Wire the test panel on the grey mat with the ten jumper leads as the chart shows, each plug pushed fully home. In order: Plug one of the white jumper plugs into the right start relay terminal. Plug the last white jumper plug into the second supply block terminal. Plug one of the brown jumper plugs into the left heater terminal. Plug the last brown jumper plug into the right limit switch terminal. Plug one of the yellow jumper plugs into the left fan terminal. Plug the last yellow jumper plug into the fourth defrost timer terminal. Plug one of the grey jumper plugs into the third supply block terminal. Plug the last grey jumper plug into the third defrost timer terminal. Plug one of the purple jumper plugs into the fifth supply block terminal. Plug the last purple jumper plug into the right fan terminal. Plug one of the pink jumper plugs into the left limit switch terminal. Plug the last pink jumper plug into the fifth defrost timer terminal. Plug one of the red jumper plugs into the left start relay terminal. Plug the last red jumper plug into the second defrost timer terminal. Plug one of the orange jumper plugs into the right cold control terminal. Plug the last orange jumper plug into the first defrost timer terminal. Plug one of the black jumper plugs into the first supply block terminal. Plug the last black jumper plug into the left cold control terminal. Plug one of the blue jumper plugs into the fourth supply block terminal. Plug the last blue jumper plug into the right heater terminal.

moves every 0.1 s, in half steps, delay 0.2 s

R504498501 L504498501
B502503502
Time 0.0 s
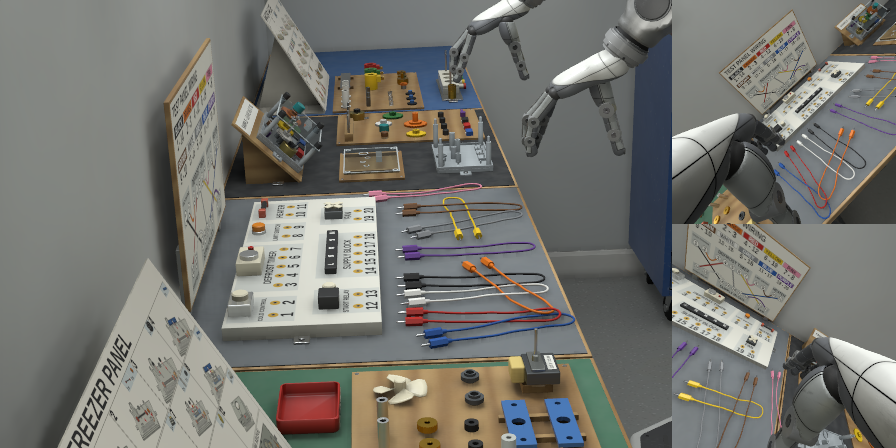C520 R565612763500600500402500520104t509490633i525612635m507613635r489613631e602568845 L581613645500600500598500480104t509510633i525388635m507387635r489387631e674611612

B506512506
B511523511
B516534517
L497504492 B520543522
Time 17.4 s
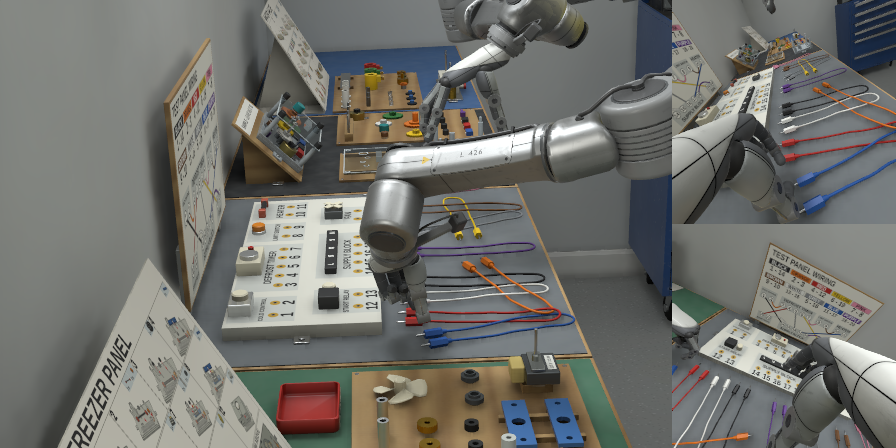C520 R546620692499598483401500511104t509490633i525612635m506613635r489613631e558586785 L521668626525597507526500404012t516470623i518429623m507453580r489457571e591588577

L519528505t500498500i500501500m500500499r500499500
L514526503t500498500i500501500m500500501
L507520503t500491497i501509497m500500498r500500498
L503514503500502500500t500500501i500500501m500500501r500501500
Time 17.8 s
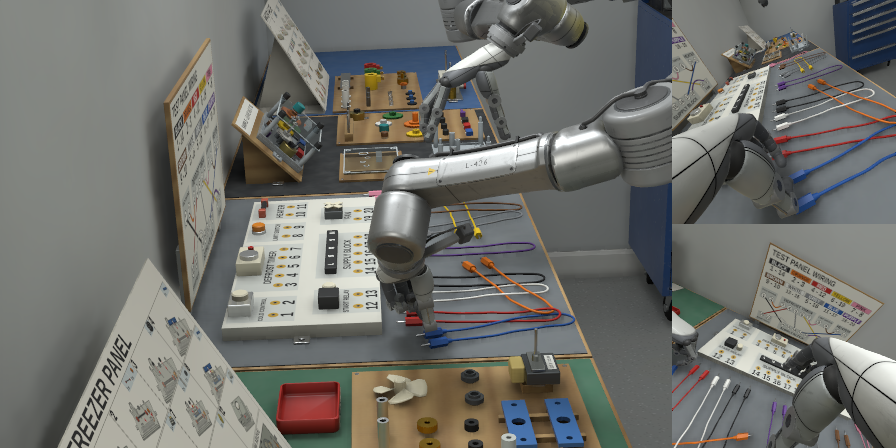C520 R546620692499598483401500511104t509490633i525612635m506613635r489613631e558586785 L524674627525597507526500403006t517465622i519433623m507453580r489456571e592590577

L502512507t499503501i499498501m500500501r500500501
L500510511i499496502
L500508511
R502498501 L500510511
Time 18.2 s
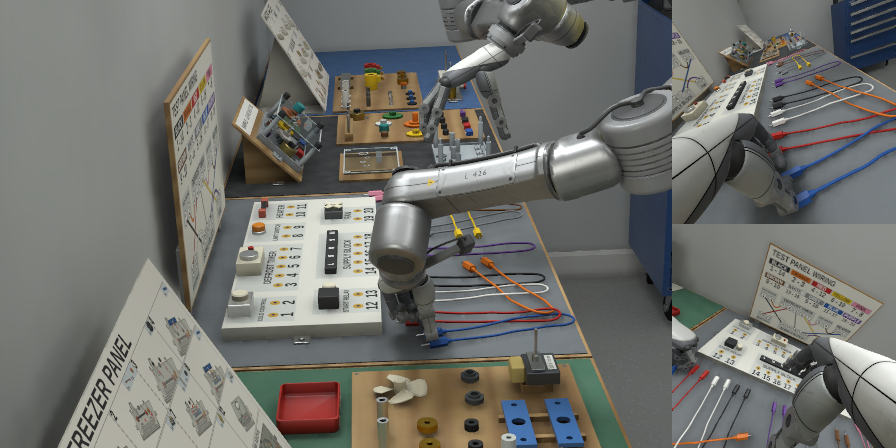C520 R546620692498598483401500511104t509490633i525612635m506613635r489613631e558586785 L524677628525597507525500403005t517464622i518434623m507453580r489457571e591592578

L502512507
L503512503t500501500
hold
hold
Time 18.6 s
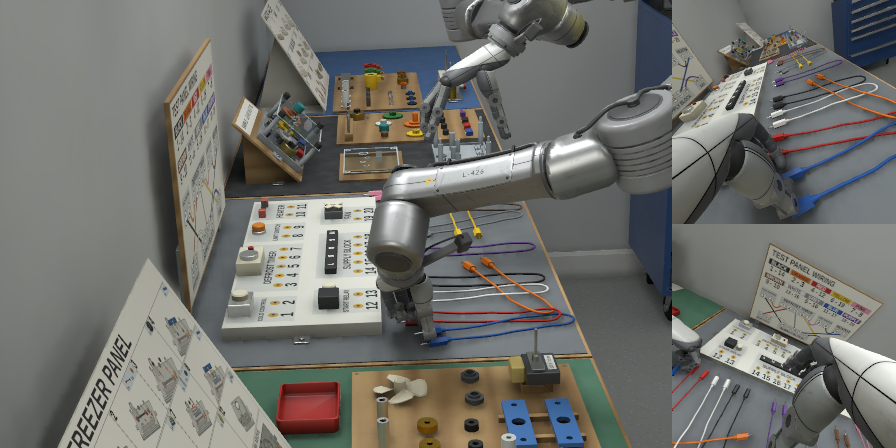C520 R546620692498598483401500511104t509490633i525612635m506613635r489613631e558586784 L524677629525597506525499403006t517466622i518434624m507453580r489456572e590593579

Li500499500
Lt500499500i500501500
Lt501496500i501504500
hold
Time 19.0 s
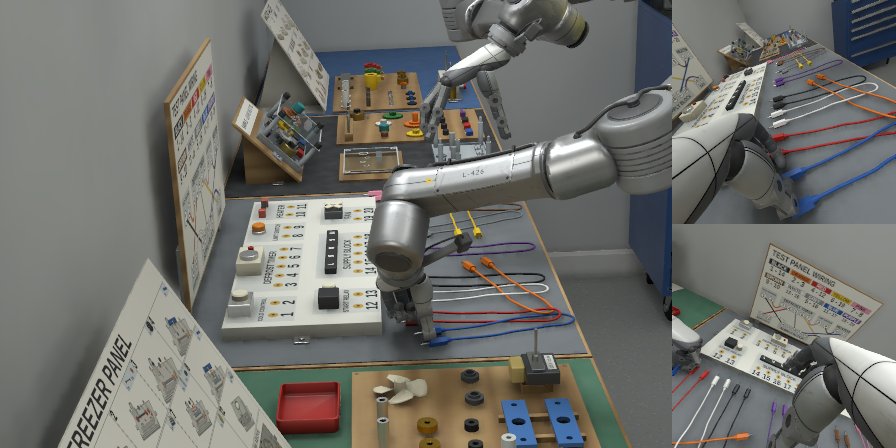C520 R546620692498598483401500511104t509490633i525612635m506613635r489613631e558586784 L524677630525597506525499403006t517466622i519434623m507453580r489456572e590593579

Lt501495500i500505500
Lt500498500i500505500
Lt500501500i500505500
Lt500498499i500501499
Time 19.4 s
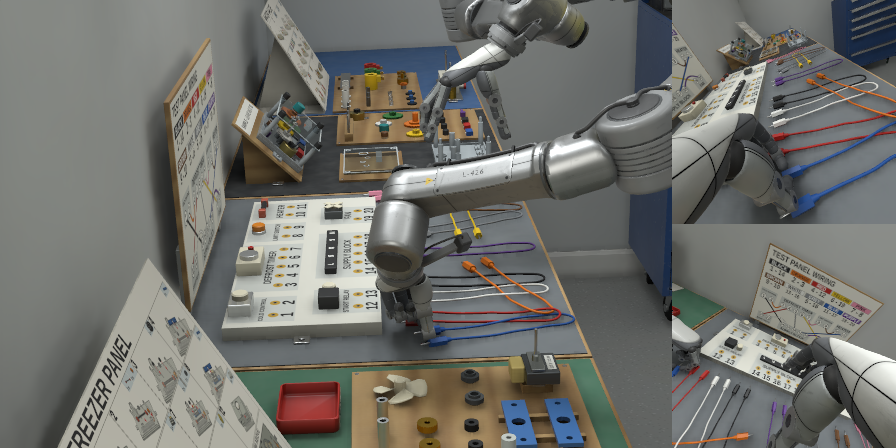C520 R546620692498598483401500511104t509490633i525612635m506613635r489613631e558586784 L523677629525597505525499403000t518462622i519439624m507453580r489456572e590593579

Lt501494498i501503497m500500498r500500498
Li501503498m500500497r500500497
Lm500500496r500500497
Lt500494498i500504498m500500497r500500497
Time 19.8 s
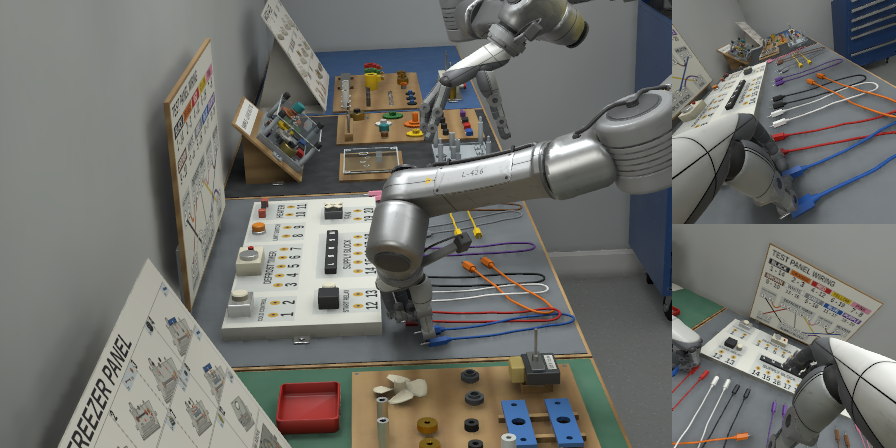C520 R546620692498598483401500511104t509490633i525612635m506613635r489613631e558586784 L523677629525597505525499403000t518463622i519440623m507453580r489456571e590593579

Lt501493498i501505498m500500497r500500497
Li501506497m500500497r500500497
Lt501491497i501507497m500500497r500500497
Lt501491497i501508496m500500497r500499497
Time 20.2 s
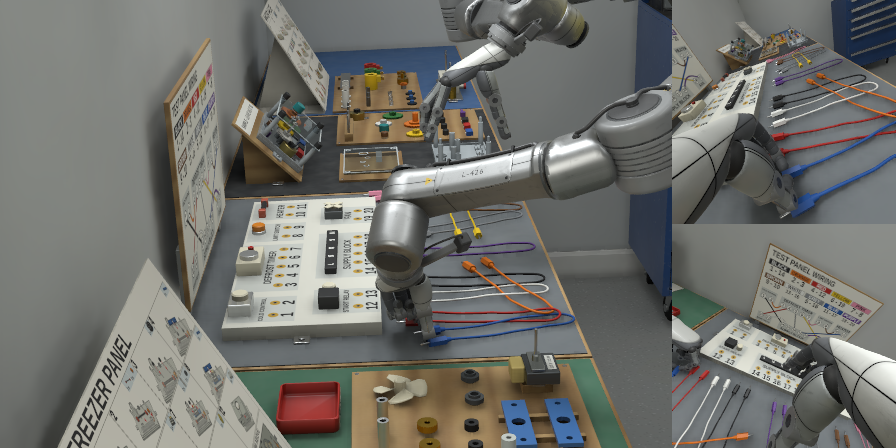C520 R546620692498598483401500511104t509490633i525612635m506613635r489613631e558586784 L523678629525597505525499403000t518461622i520440623m507453575r489456566e590593579

Lt501490497i501509496m500500497r500499497
hold
Lt501490496m500499497r500499498
hold
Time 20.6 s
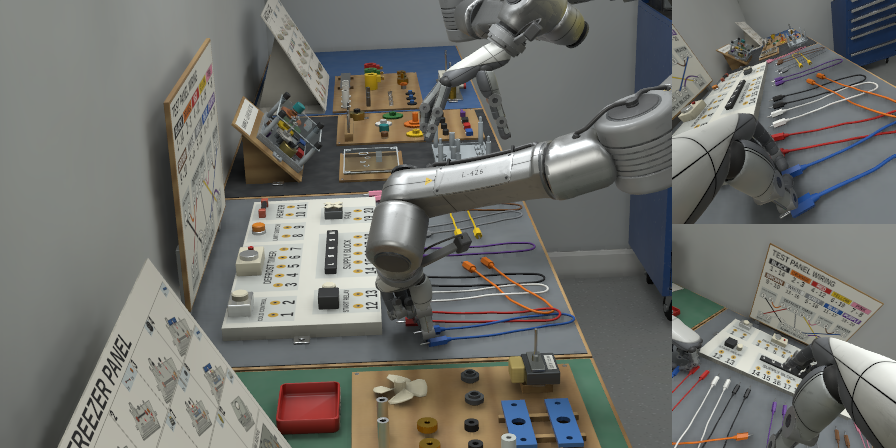C520 R546620692498598483401500511104t509490633i525612635m506613635r489613631e558586784 L523678629525597505525499403000t518461623i519440624m507453571r489455562e590593579

L506506500t501487495i502512494
L506500500t501486494i502513493m500500501r500500501
L506492502t502485494i503514493
L505480504t501484493i503515492
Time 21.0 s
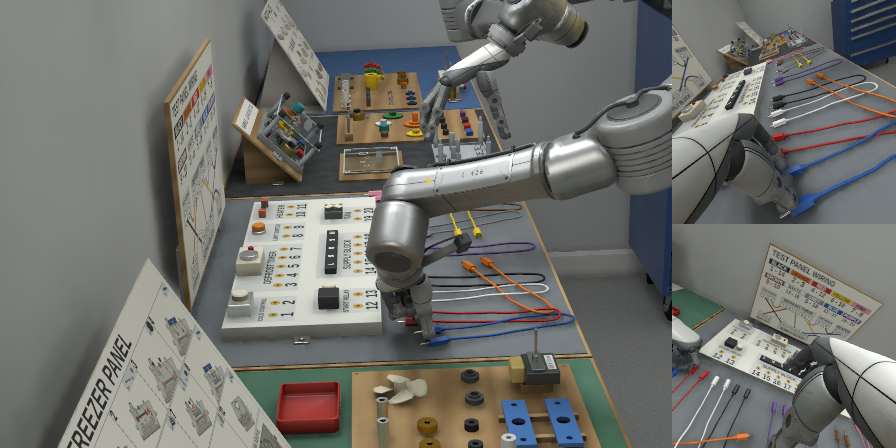C520 R546620692499598483401500511104t509490633i525612635m506613635r489613631e558586784 L524677629525597505525499403000t518461622i519440624m507452569r489454561e590593579

L506468511502504501500t502484493e496482499
L515462529500512500500t501486494i500513492m500500499r500499499
L520470544500520500500t501490496i498509495
L524494554500526500500t501490496m500499498
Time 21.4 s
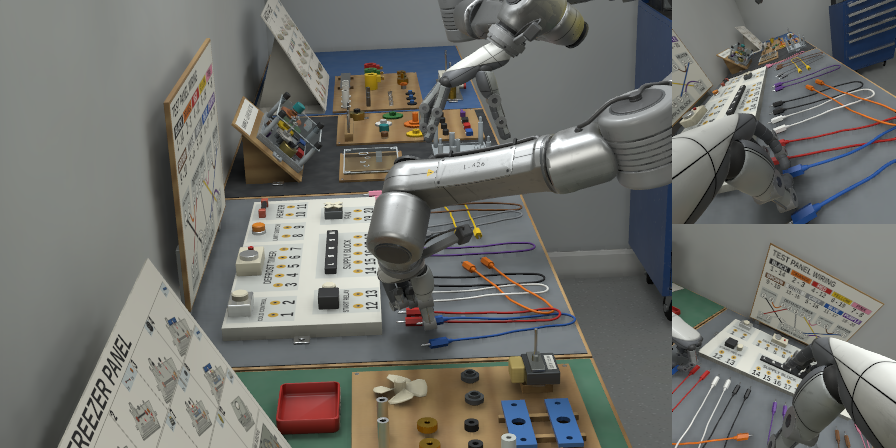C520 R546620692498598483401500511104t509490633i525612635m506613635r489613631e558586784 L525673631525597506522500403000t518461623i523440624m507452570r489454562e591591578

L521516551500522500500r500500499
L515526534501512498500
L511526517
L506520507
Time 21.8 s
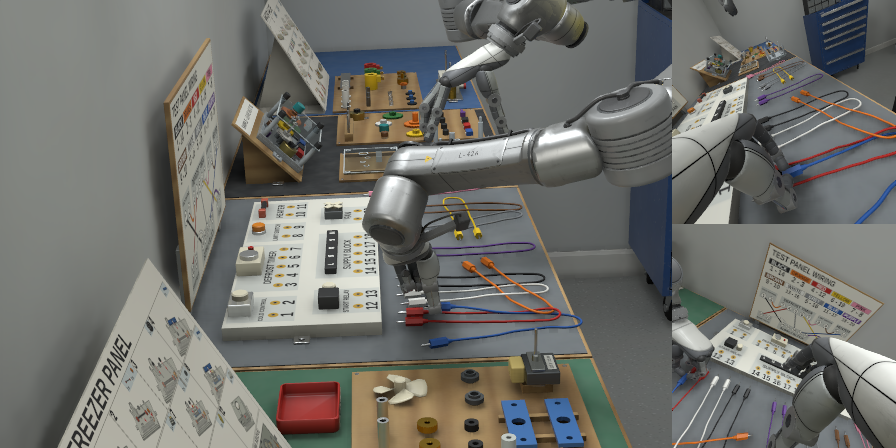C520 R546620692499598483401501511104t509490633i525612635m506613635r489613631e558586784 L529673641526597502506500400000t518461623i519440624m507451568r489454561e588591581

L505514504
L503506503499500502500
hold
Lt501487495i502511494
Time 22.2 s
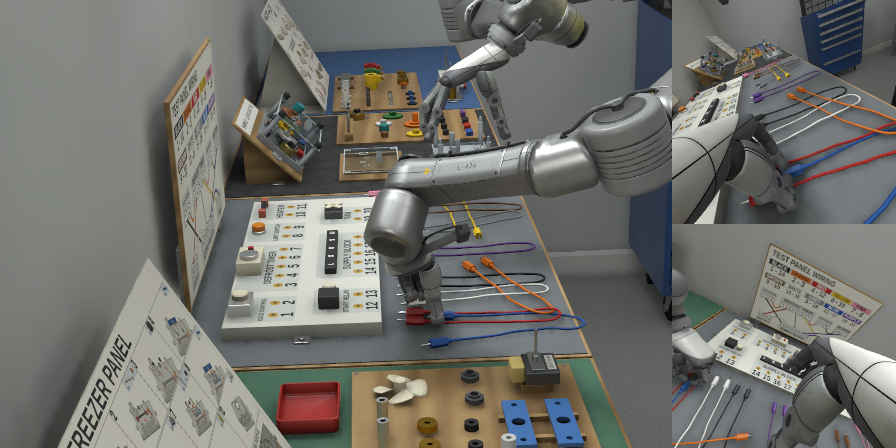C520 R546620692498598483401500511104t509490633i525612635m506613635r489613631e558586784 L529678642526596502506500400000t518461623i519440624m507451568r489454560e587594583

Lt502485494i503514493
Lt502484493i503515492
Ri498500500m499486500r500495501 Lt502484494
Ri495500500m498459489r499471498 Lt502484494
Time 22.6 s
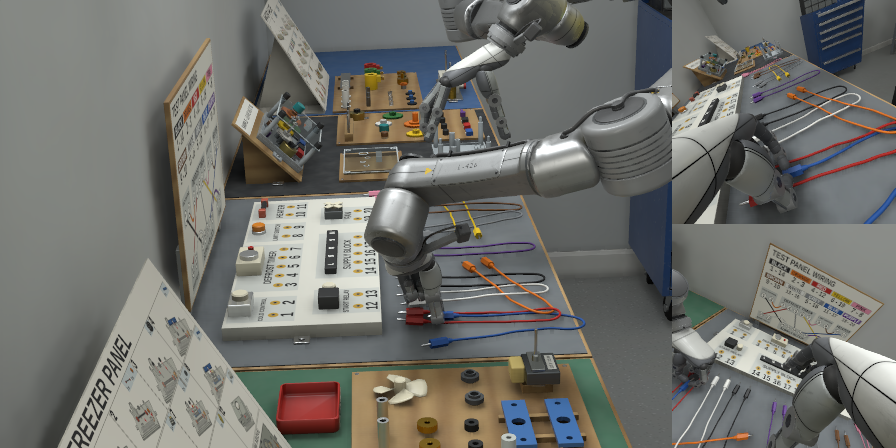C520 R546620692499598483401500511104t509490633i525612635m506613635r489613631e558586784 L529678642526597502506500400000t518461623i524441624m507451568r489454560e587594583

Ri493500500m499442464r499437474 Lt502484494
Ri494500500m501455449r500440447 Lt502483493
Rm501479461r505468450 Lt502483493
Lt502483493
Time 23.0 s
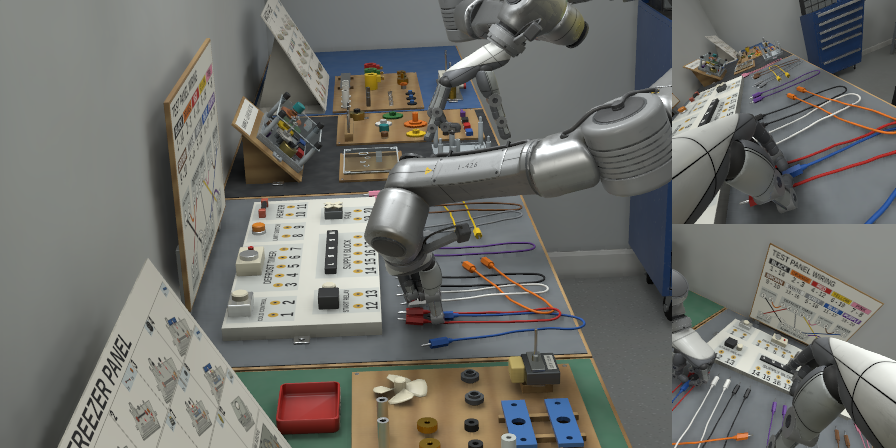C520 R546620692498598483401500511079t509490633i519612635m505558610r485559616e558586784 L529678642526597502506500400000t518461623i519441624m507451568r489454560e587594583

Rm501499495r500499492 Lt502483493
Rr500500494 Lt502483493
Rr500501495 Lt502482493i503516491
Rr500501497 Lt502480492i503518490
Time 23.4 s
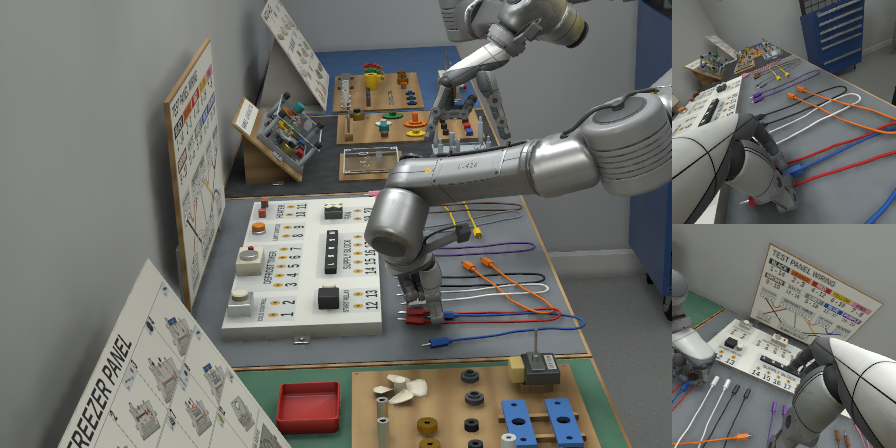C520 R546620692498598483401500511073t509490633i517612634m507547581r489542575e558586784 L529678642526597502506500400000t518461623i519441624m507451568r489454560e587594583

Lt503479490i504519488
Lt503477489i504521487
Lt503477489
Lt503477489
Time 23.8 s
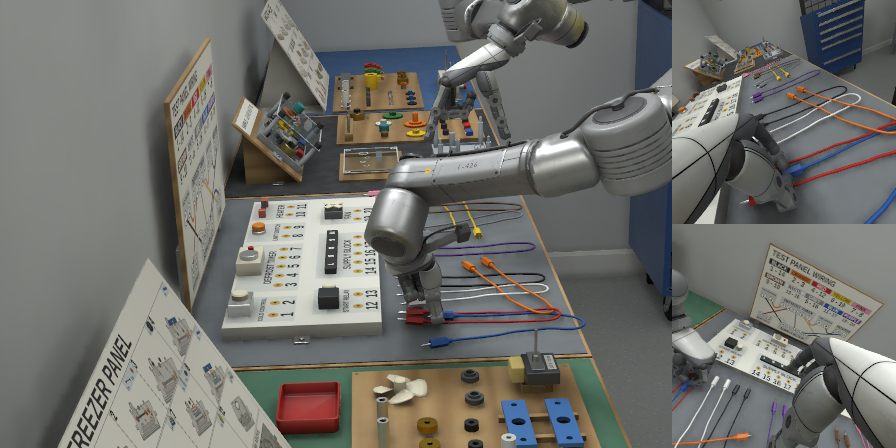C520 R546620692499598483401500511073t509490633i517612634m507547581r489543571e558586784 L529678642526597502506500400000t518461623i520440624m507451568r489454560e587594583

Lt503477489
Lt503477489
Lt503477489
Lt503477489
Lt503477489
Lt503477489
Lt503477489
Lt503477489
Lt503477489
Lt503477489
Lt503477489
Lt503477489
Lt503477489
Lt503477489
Lt503477489
Lt503477489
Lt503477489
Lt503477489
Lt503477489
Lt503477489
Lt503477489
Lt503477489
Rt501505501i500492501 Lt502479490i504519488m500500501
Rt501508501i499489501 Lt501489495i502508494m500500503r500501504
Rt502510501i500488501 Lt499503499i499495499m500503507r500501506
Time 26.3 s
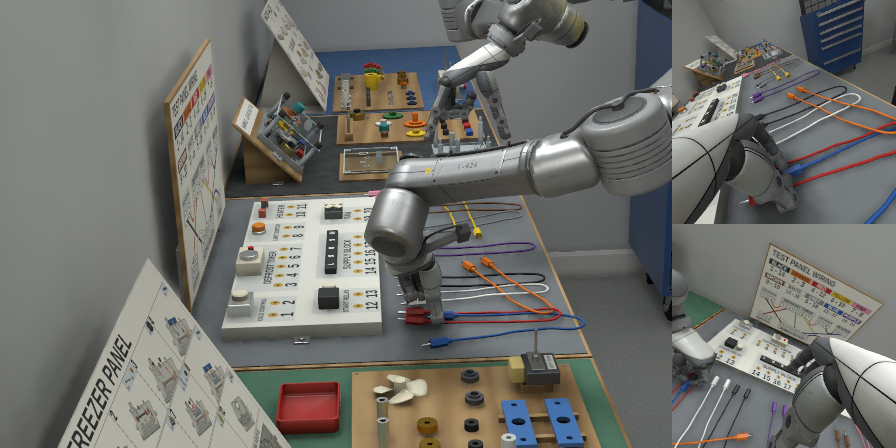C520 R546620692499598483401500511073t509490633i517611634m507547581r489543571e558586784 L529678642526597502506500400000t518461623i519441624m507451568r489454560e587594583

Rt502510500i500490500 Lt498509500i498489500m500503510r500503508
Rt501509500i500490500 L502498501t498510500i498488501m500501505r500502507
Rt502509500i500490500 Lt499509500i499492501m500500503
Rt502509500i500490500 Lt499506500i500498500m500500502
